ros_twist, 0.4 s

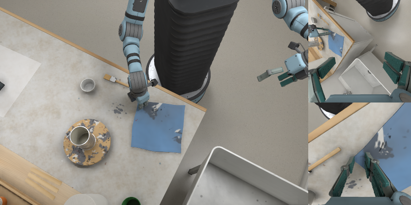R 408 -377 926, -1 0 -100, 96 29 -1, 28. L 540 97 1136, -5 -50 -87, 9 86 -50, 120. Camera 800 -428 1998, -33 10 -94, 28 96 0

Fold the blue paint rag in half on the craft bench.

right_twist: {linear: {x: 0.001, y: 0.000, z: -0.016}, angular: {x: 0.00, y: 0.00, z: 0.00}}
right_gripper: {position: 0.028}
left_twist: {linear: {x: 0.000, y: 0.000, z: 0.000}, angular: {x: 0.00, y: 0.00, z: 0.00}}
left_gripper: {position: 0.120}
